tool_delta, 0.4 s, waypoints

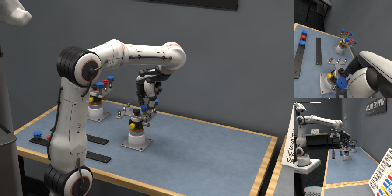R 6 713 1507, -3 100 0, -48 -2 88, 14, tips 22 42 176, 22 92 178, 10 64 89, -15 61 79, -31 59 72. Camera 917, 1 41 91, 100 -1 0

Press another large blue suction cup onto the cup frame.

R499501505500500500486t501514496i502486496m500500500r500500500l500500500
